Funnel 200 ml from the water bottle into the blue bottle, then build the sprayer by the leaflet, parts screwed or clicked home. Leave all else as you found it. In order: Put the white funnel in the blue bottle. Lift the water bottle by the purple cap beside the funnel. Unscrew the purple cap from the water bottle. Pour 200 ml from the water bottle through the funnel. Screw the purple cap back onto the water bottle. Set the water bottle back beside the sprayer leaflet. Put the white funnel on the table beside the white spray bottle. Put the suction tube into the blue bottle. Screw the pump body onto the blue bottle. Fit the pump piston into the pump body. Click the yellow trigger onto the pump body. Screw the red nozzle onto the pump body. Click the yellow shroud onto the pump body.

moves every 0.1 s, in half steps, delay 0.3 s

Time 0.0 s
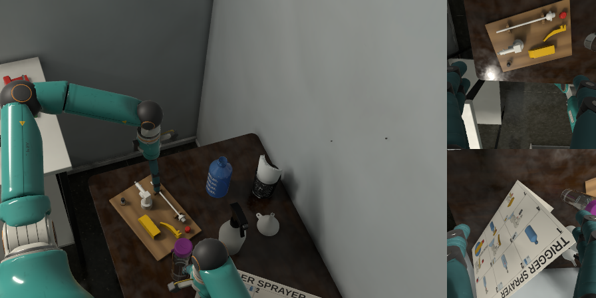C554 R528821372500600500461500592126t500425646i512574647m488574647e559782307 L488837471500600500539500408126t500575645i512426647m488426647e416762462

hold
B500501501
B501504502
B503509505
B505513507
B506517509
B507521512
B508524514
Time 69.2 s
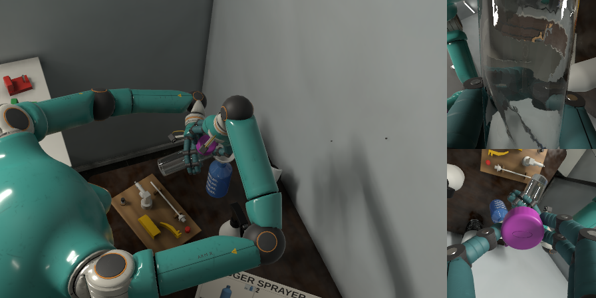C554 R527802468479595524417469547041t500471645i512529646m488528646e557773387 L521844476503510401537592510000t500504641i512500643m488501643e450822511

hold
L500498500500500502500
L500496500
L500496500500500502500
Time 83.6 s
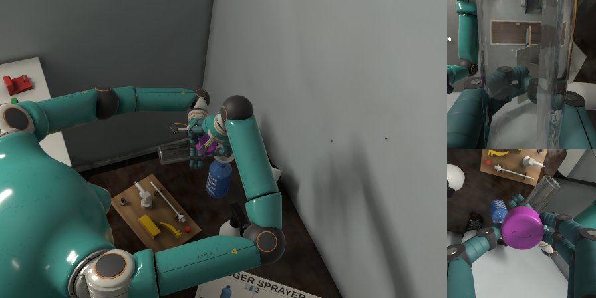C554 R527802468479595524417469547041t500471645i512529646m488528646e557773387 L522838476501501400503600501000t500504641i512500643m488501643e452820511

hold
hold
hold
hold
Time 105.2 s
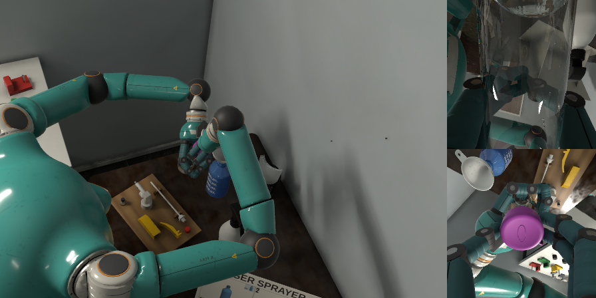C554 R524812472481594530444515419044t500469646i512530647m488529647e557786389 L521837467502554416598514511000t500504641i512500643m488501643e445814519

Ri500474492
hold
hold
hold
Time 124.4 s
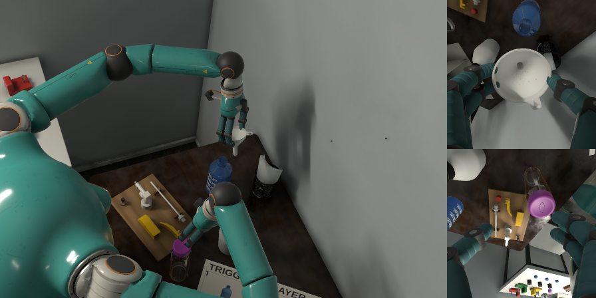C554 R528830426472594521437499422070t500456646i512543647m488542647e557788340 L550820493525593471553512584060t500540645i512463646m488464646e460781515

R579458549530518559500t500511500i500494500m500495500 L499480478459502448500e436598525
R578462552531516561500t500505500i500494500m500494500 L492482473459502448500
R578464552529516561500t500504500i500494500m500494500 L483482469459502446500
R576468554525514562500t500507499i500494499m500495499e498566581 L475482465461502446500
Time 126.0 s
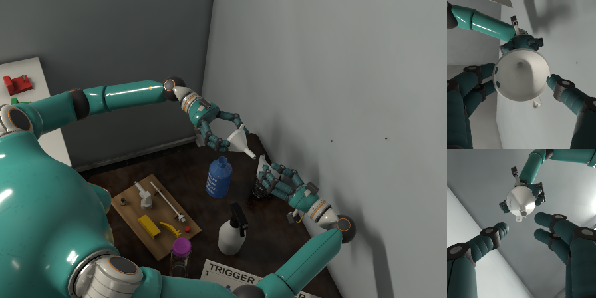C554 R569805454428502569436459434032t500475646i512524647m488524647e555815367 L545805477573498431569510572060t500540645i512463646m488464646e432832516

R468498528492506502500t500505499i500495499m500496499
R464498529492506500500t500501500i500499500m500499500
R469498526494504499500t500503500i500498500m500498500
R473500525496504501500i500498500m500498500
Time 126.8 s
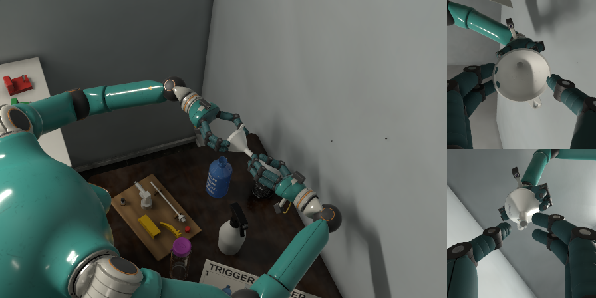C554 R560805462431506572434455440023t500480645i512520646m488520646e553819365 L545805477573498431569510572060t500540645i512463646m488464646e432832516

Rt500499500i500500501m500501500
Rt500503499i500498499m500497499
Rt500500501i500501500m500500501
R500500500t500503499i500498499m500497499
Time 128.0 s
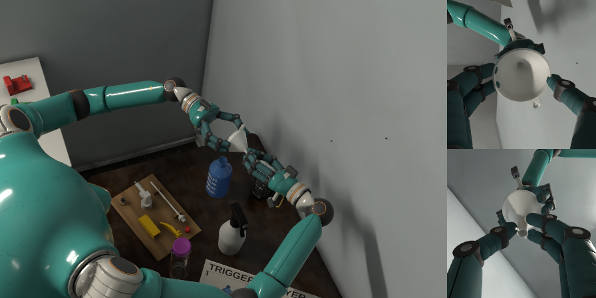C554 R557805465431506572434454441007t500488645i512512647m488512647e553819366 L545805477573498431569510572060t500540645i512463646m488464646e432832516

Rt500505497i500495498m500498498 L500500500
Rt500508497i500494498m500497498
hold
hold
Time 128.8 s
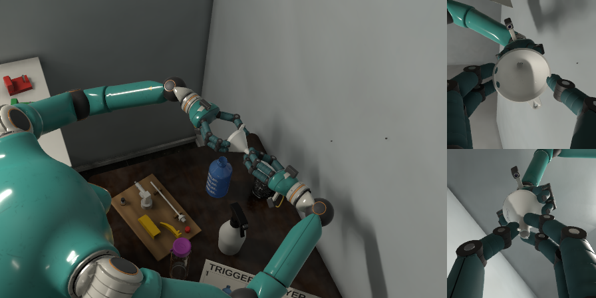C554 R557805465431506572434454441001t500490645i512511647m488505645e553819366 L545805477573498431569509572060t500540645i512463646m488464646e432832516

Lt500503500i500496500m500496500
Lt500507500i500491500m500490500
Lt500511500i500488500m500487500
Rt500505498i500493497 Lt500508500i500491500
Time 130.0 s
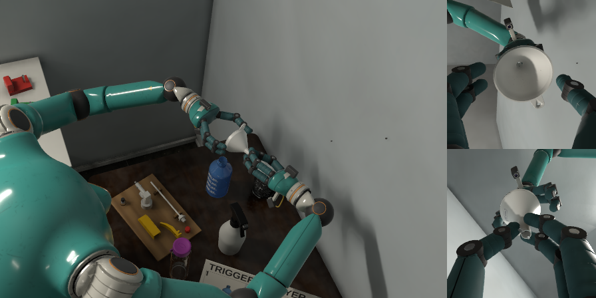C554 R557805465431506572434454441001t500491645i512511647m488506646e553819366 L545805477573498431569510572087t500553646i512449647m488449647e431832516

R540584489480488447500e515458519 L488500509
R542590488476488442500e511458522 L497500503
R539594489470488443500e509464521
R537590491468488442500e507466523 L498498500
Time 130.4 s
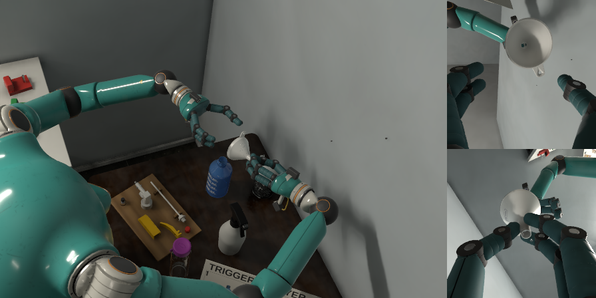C554 R562815464431527567428464440000t500491645i512511647m488506646e556812369 L537805484573497431569509572092t500555646i512446647m488446647e425833518

R535596492464488443500i500495498e505476523 L498502500
R535592490463488445500e503480524 L498500500
R533594490463488445500e500486527 L498500500
R531594491462486443500
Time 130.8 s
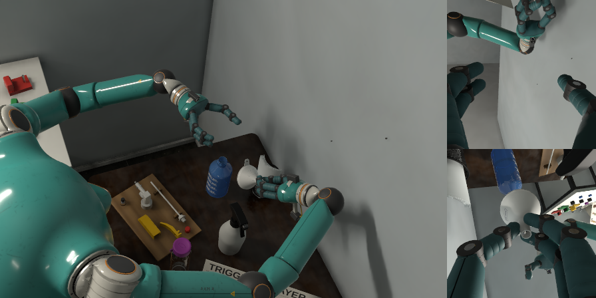C554 R571837461446568550423483439000t500491645i512511647m488506646e557806374 L537806484573497431569509572092t500555646i512446647m488446647e424833518

R528594489461484446500
R527596492462484449500 L498502500
R521588495470488460500
R513576495482494475500
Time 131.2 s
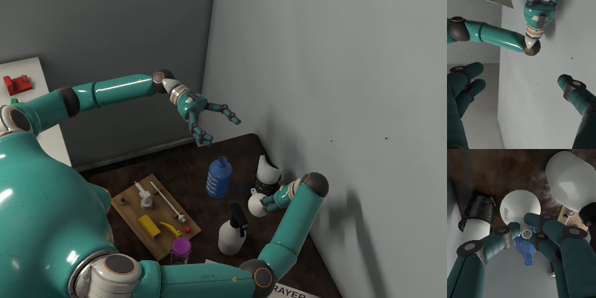C554 R579859458476595521426496433000t500491645i512511647m488506646e556804381 L536806484573497431569509572092t500555646i512446647m488446647e424833518

R505554497491498490500
R500524500
hold
R500500500
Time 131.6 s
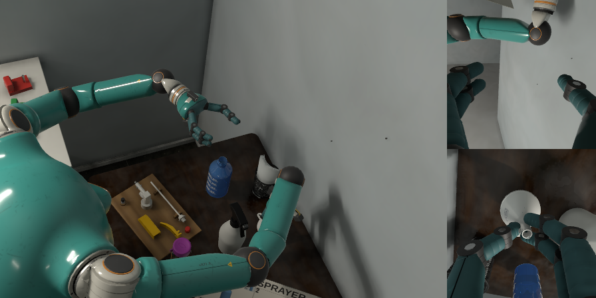C554 R584877456499600501430500428000t500491645i512511647m488505646e553808388 L536806484573497431569509572092t500555646i512446647m488446647e424833518

hold
R502504500499500502500
R502512500495500505500
R500518502494500510500
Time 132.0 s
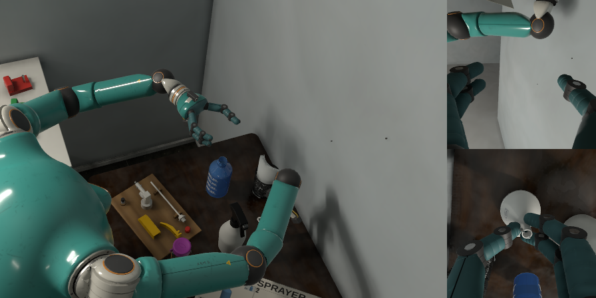C554 R584879456500600500431500428000t500491645i512511647m488505646e553809388 L536806484573497431569509572092t500555646i512446647m488446647e424833518

R500520500494500510500
R500514500496500507500
L500500500
Rt500503498i500495498m500500499
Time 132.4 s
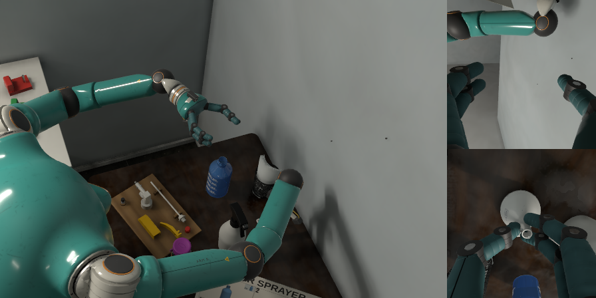C554 R584882456495600497431494428000t500491645i512511647m488505646e550810394 L536806484573497431569509572092t500555646i512446647m488446647e424833518

Rt500497500i500501499m500506500
Rt500489501i500508500m500513501
Rt500487501i500510500m500515502
Ri500509500m500514501
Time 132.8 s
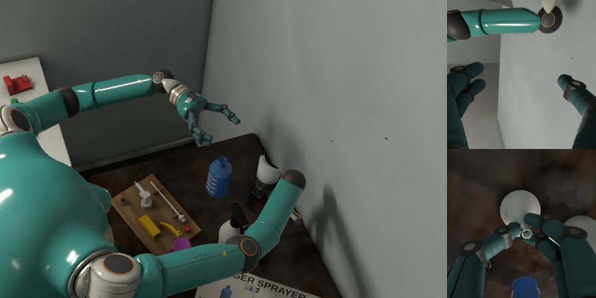C554 R584883456492600496431492428000t500491645i512511647m488506645e550810396 L536806484573497431569509572092t500555646i512446647m488446647e424833518

Ri500505500m500507501
Ri500502500m500502500
hold
R500486500t500499500i500501500m500501500
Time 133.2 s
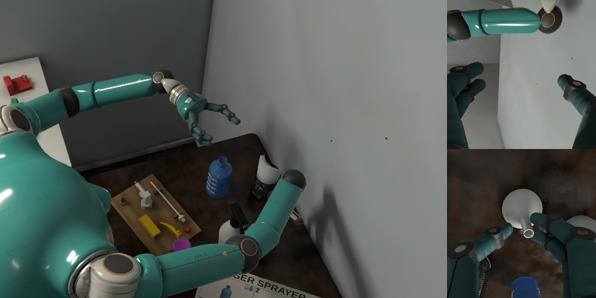C554 R584883456493600496431492428026t500478646i512521647m488521647e550810396 L536806484573497431569509572092t500555646i512446647m488446647e424833518

R500462500
R500442502t500498500i500502500m500502500
R500438500
R500452498
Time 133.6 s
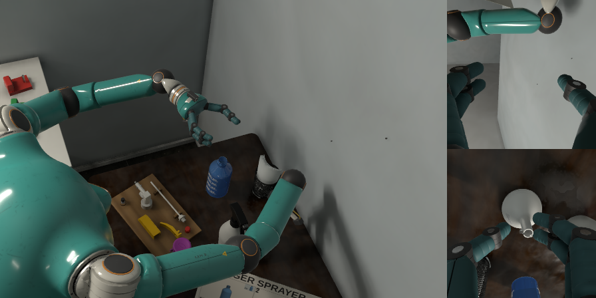C554 R584881456493600496431492428028t500477646i512522647m488522647e551808395 L536806484573497431569509572092t500555646i512446647m488446647e424833518

R500478500
R500496500
hold
hold
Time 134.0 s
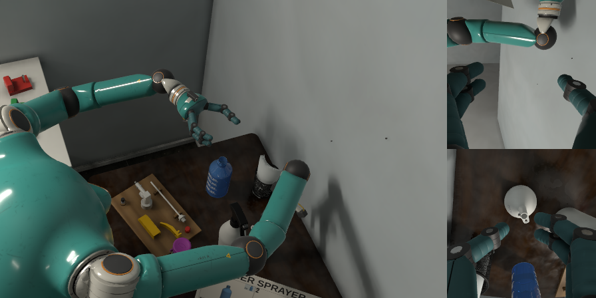C554 R584869456493600496431492428031t500476646i512524647m488524647e553804392 L536806484573497431569509572092t500555646i512446647m488446647e424833518

L486536491520508522500t500494500i500505500m500508500
L471574482537514545500t500489500i500509500m500512500
L463588484542516550500t500488500i500512500m500512500
L465590483540516546500i500512500m500512500
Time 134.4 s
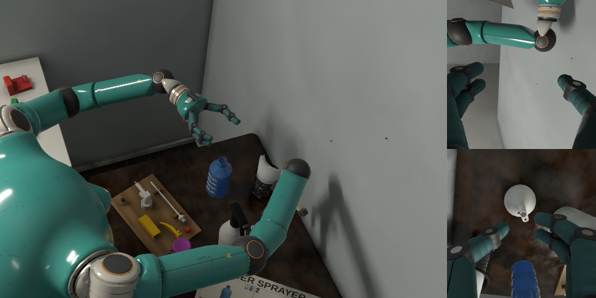C554 R584869456493600496431492428031t500475646i512524647m488524647e553804393 L536807484572500431569509572092t500555646i512446647m488446647e423830521

L468590485537514545500t500496500i500512500m500511500
L469590483537512543500t500496500i500512500
L469588481536512541500t500494500i500505500m500505500
L470588478536512541500t500489500i500505500m500505500
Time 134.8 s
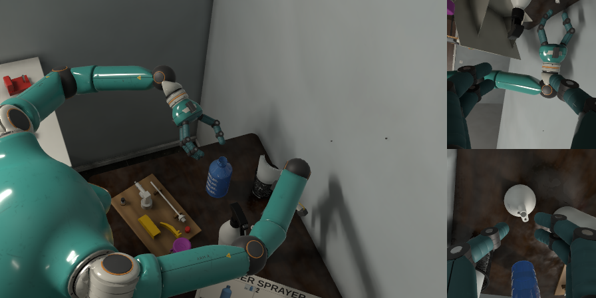C554 R584869456493600496431492428031t500475646i512524647m488524647e553804393 L528827480556545430573513567065t500543646i512460647m488461647e423817528

L470590478537514543500t500488500i500505500m500505500
L468590479537514543500t500495500i500505500m500505500
L468590479539512544500t500495500i500505500m500505500
L468590479541512544500t500496499i500502499m500503499
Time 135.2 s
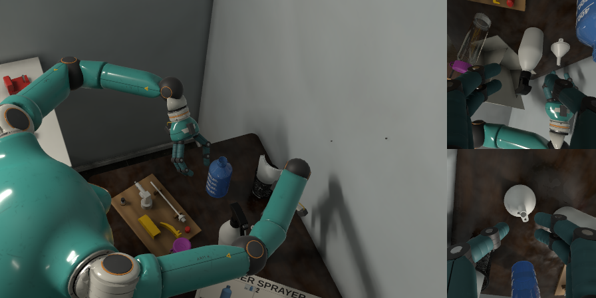C554 R584869456493600496431492428031t500475646i512524647m488524647e553804393 L520848476531576443574518564049t500534646i512468647m488469647e432810528

L468592477541514546500t500497500i500503500m500503500
L468586477539512542500t500496499i500503500m500503500
L480552486525508527500t500499500i500501500m500501500
hold
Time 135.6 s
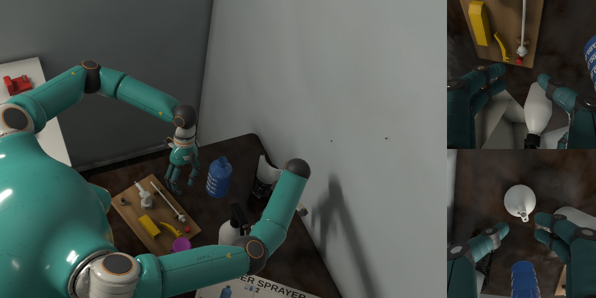C554 R584869456493600496431492428031t500475646i512524647m488524647e553804393 L512869472497595468574524563037t500527645i512473646m488474646e448809520

hold
hold
hold
hold
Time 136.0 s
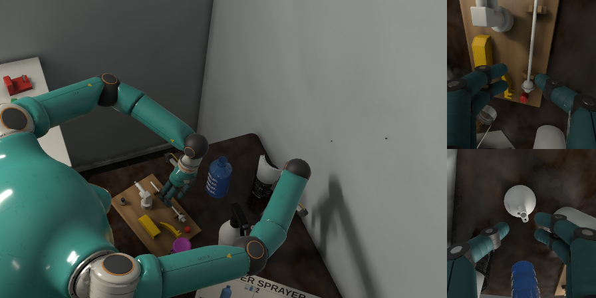C554 R584869456493600496431492428031t500475646i512524647m488524647e553804393 L508878470480596483573526563034t500526645i512475646m488475646e454810514

hold
L500498500
hold
L500500500502500500500
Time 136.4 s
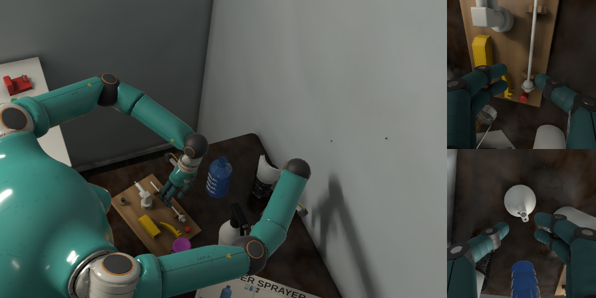C554 R584869456493600496431492428031t500475646i512524647m488524647e553804393 L508878470480597483573526563034t500526645i512475646m488475646e454810514

L500500500
hold
L500510500t500498500i500501500m500501500
L500528500t500495499i500504500m500504500
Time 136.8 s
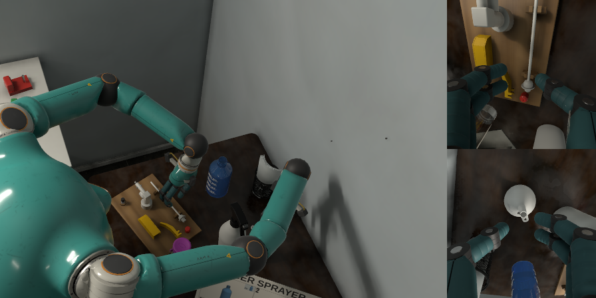C554 R584869456493600496431492428031t500475646i512524647m488524647e553804393 L508878470480597483573526564034t500526645i512475646m488475646e455810515

L500542500t500499500i500500501m500501500
L499546502t500496499i500503499m500503499
L499546502t500500501i500502500m500502500
L499544502t500498500
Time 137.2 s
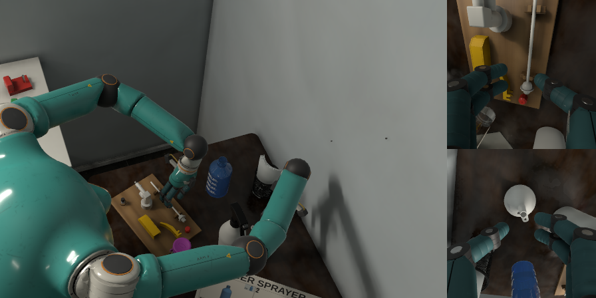C554 R584869456493600496431492428031t500475646i512524647m488524647e553804393 L509882470480597483573526564029t500523645i512476646m488477646e455813513

L498534500t500494498i500505499m500504499
L500516500t500501500i500501500m500500501
Lt500502501m500499501
hold
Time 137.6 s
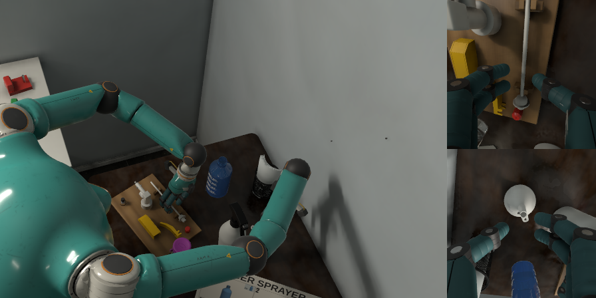C554 R584869456493600496431492428031t500475646i512524647m488524647e553804393 L508892471480597483573526563026t500521645i512478646m488479646e454817511

Lt500497501i500503501m500504500
Lt500495500i500504500m500505500
Lt500495500i500505500m500506500
Lt500495500i500505500m500505500
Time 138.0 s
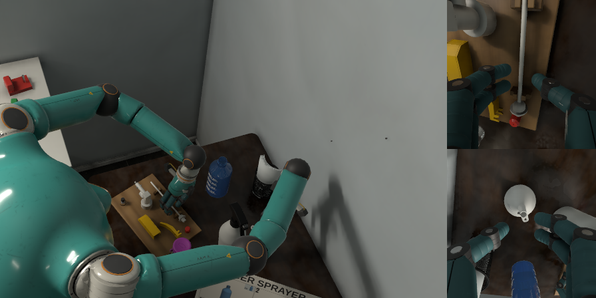C554 R584869456493600496431492428031t500475646i512524647m488524647e553804393 L508893471480597483573526563026t500522645i512479646m488479647e454817511

Lt500495500i500505500m500506500
Lt500495500i500505500m500506500
Lt500495500i500505500m500506500
Lt500495500i500505500m500506500
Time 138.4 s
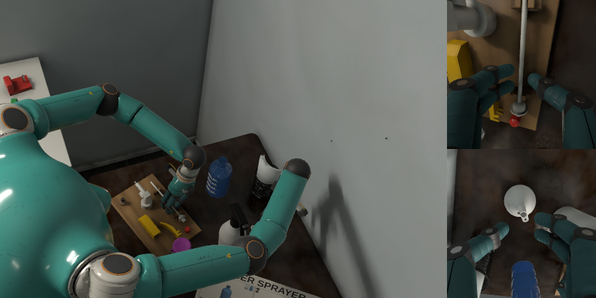C554 R584869456493600496431492428031t500475646i512524647m488524647e553804393 L508893471481597483573526564013t500515646i512485647m488485647e454817511

Lt500495500i500505500m500506500
Lt500500499i500505500m500501499
Lt500496498i500502499m500504498
Lt500492496i500505497m500507496
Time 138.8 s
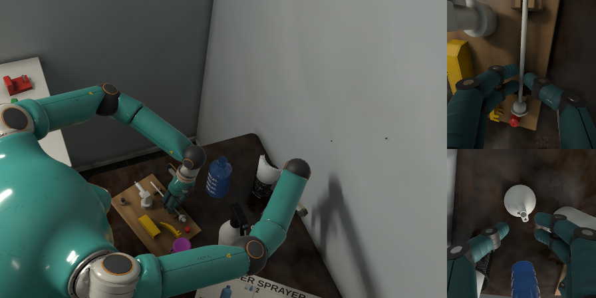C554 R584869456493600496431492428031t500475646i512524647m488524647e553804393 L508893471481597483573526564003t500510646i512490647m488491648e454817511

Lt500488495i500507496m500510496
hold
Li500507497
hold
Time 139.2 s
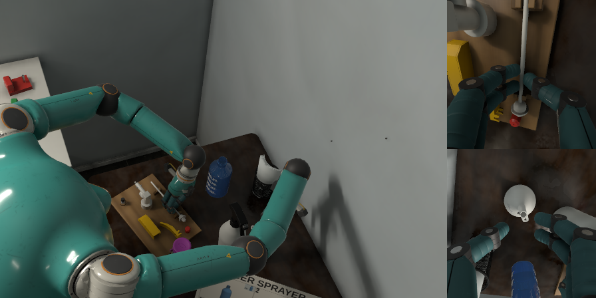C554 R584869456493600496431492428031t500475646i512524647m488524647e553804393 L508893471480597483573526563000t500509645i512492647m488492647e454817511

hold
R495486505t500499500 L505456505493500496500
R487468513t500498500i500501500m500501500 L511414510487500489500
R473442525501502498500e505468503 L519404518479498478500
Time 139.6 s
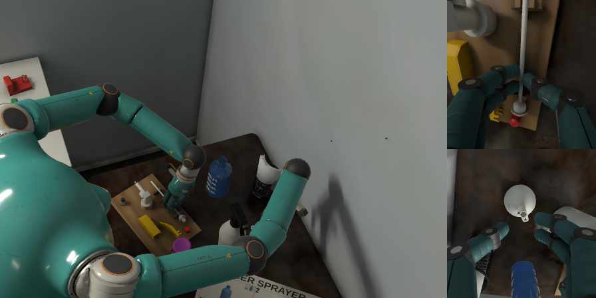C554 R584869456493600496431492428031t500475646i512524647m488524647e553804393 L508893471481597483573526564000t500509645i512492646m488492647e454817511

R460424532501504498500t500498500i500502500m500502500 L524414523469496472500
R456410539501506498500 L530414530466496469500
R454410541500506498500t500498500i500502500m500502500 L532416532463496465500e444504532
R455408543500504498500 L534414531463494463500
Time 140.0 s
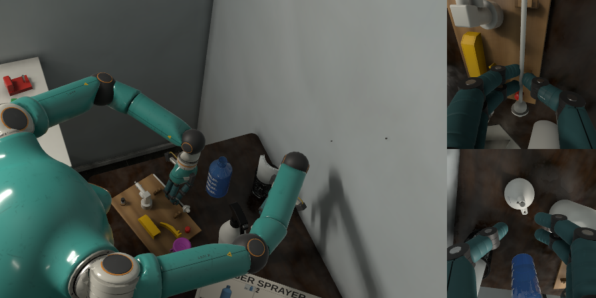C554 R580860460494600496430493429034t500474646i512525647m488525647e554798393 L512876473492595471575525561000t500509645i512492646m488492647e446810520

R453408544501504498500i500502500m500502500 L534414533462492462500
R451408544501506498500t500499500 L536410533462492460500
R449412545501506498500t500499500i500502500m500502500 L536412531462492460500
R449414547501504498500t500499500 L538414532462492460500
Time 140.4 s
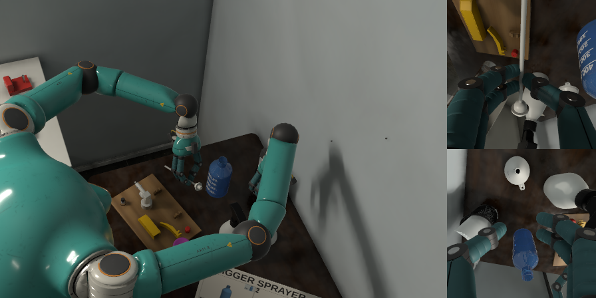C554 R570840469496600497427495432038t500472646i512527647m488527647e552789400 L520856479518583446579521558000t500509645i512492646m488492647e435811526

R448416549501504498500t500499500e466444549 L539420536461490458500
R444420552501506498500e460432550 L543432535460490454500
R441422555501506498500e451434553 L545444535460488452500
R439428557501508498500e438444560 L547458534458486450500
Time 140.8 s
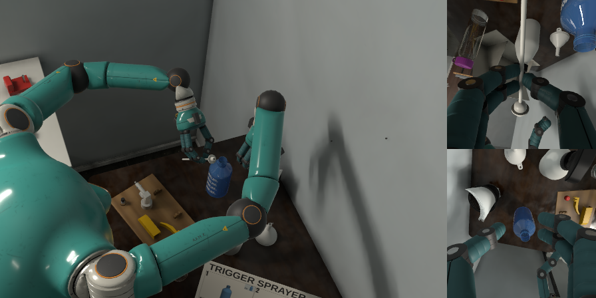C554 R559820479498600499424497435041t500471646i512528647m488529647e546778410 L529836486543555428581513558000t500509645i512492646m488492647e429816526

R441434555501508498500e431452557 L545470535460486450500
R463462533e455472535 L528488522474490469500
R488490511 L510500506491496490500
hold
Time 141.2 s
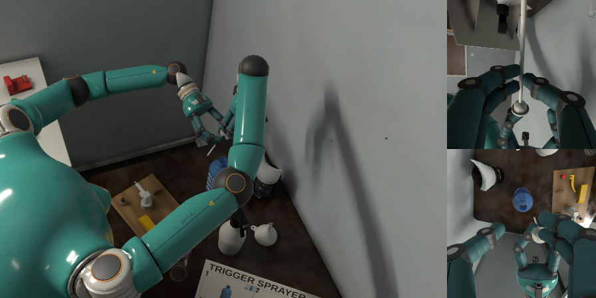C554 R546803492500600500421500439041t500470646i512529647m488529647e534765422 L539823494562511422578502563000t500509645i512492646m488492647e433829518

hold
hold
R500500500
hold
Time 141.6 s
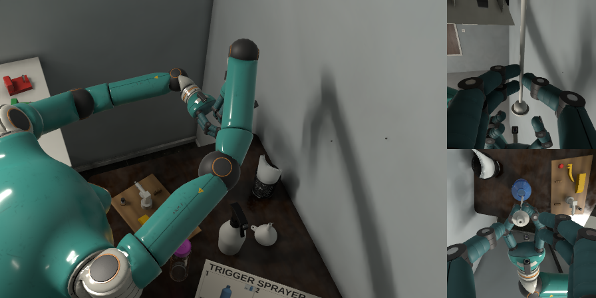C554 R543800494500600500420500440041t500470646i512529647m488529647e532764424 L542822496565500424576500565000t500509645i512492646m488492647e433831516

hold
hold
R503522497 L501524498503500497500
R507546496 L503550495505500497500
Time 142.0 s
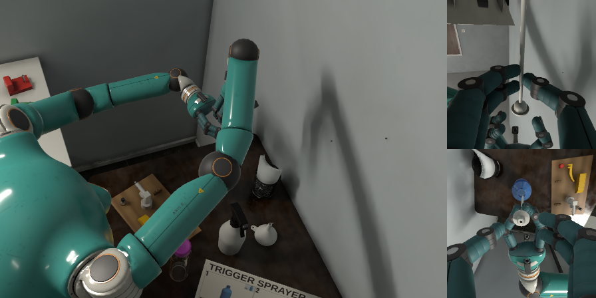C554 R543800494500600500420500440041t500470646i512529647m488529647e532764424 L541822496565500424576500565000t500509645i512492646m488492647e433831516

R508560498 L503564495504500499500
R504562499 L501564498
R500564500 L498566500
R500564500 L500566500
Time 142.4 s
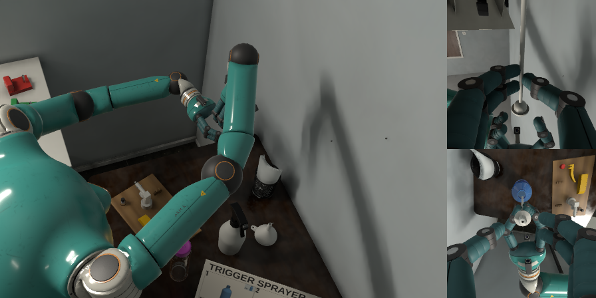C554 R544807494500600500420500440041t500470646i512529647m488529647e535770422 L542829495565501424576497565000t500509645i512492646m488492647e434833514

R500562500 L500564500
R502560500 L500560500
R500536500 L500536500
hold
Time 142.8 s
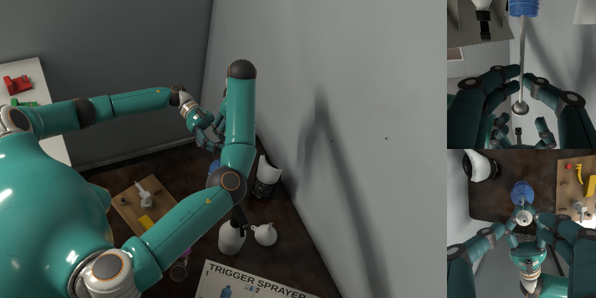C554 R544821494500600500420500440041t500470646i512529647m488529647e538778421 L542844495565501424576497565000t500509645i512492646m488492647e436837509

hold
R500502498
R500502500 L500502502
hold
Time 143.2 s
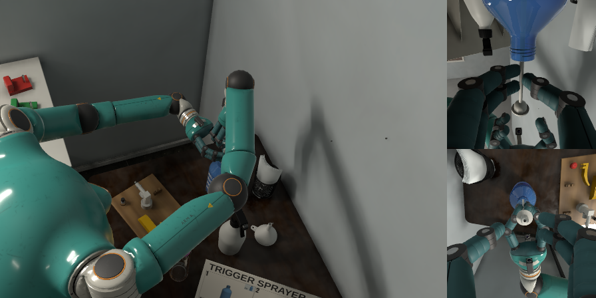C554 R544827494500600500420500440041t500470646i512529647m488529647e538781420 L542850495565501424576497565000t500509645i512492646m488492647e437837508

hold
hold
hold
R498522500t500501500i500499500m500499500
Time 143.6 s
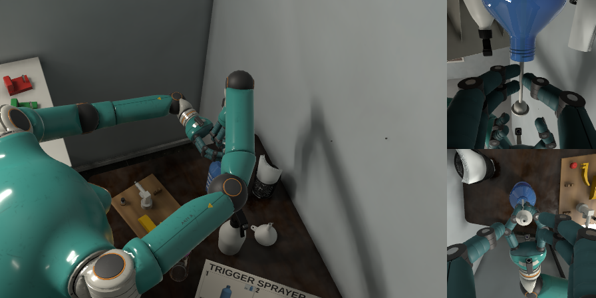C554 R544827494500600500420500440041t500470646i512529647m488529647e538781420 L542850495565501424576497565000t500509645i512492646m488492647e437837508

R498542500498502499500
R498544500e499516502 L500500500
R498532500e502510500
R500518500
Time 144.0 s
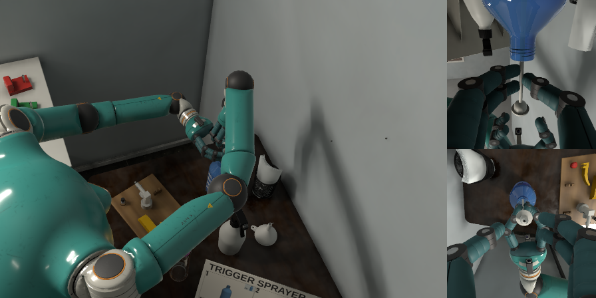C554 R544831494500600500420500440041t500471646i512528647m488529647e538784421 L542850495565501424576497565000t500509645i512492646m488492647e437837508

R500508500
R500500500
hold
Rt500505500i500495500m500495500
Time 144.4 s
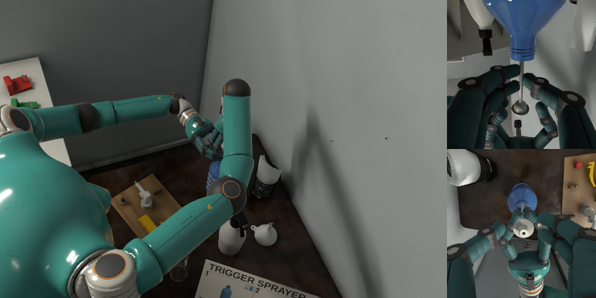C554 R544837494501600499420500440040t500471646i512528647m488528647e538785420 L542850495565501424576497565000t500509645i512492646m488492647e437837508

Rt500506500i500494500m500494500
Rt500506500i500494500m500494500
Rt500506500i500494500m500494500
Rt500506500i500494500m500494500
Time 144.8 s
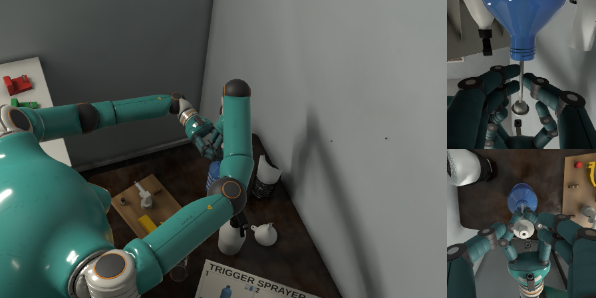C554 R544837494501600499420500440035t500474646i512526647m488526647e538785420 L542850495565501424576497565000t500509645i512492646m488492647e437837508

Rt500506500i500494500m500494500
Rt500506500i500494500m500494500
Rt500502499i500498499m500498499
Rt500505498i500496498m500496498
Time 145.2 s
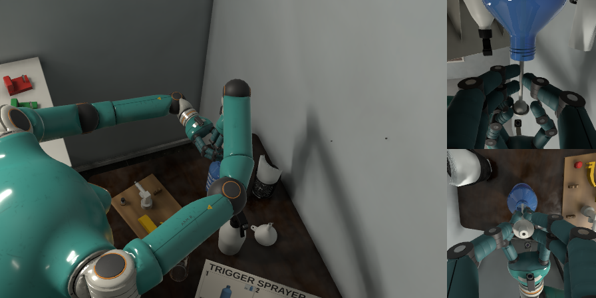C554 R544837494501600499420500440021t500481646i512518647m488519647e538785420 L542850495565501424576497565000t500509645i512491646m488492647e437837508

Rt500508496i500494497m500494497
Rt500509497m500493498
Rt500509497i500494498
hold
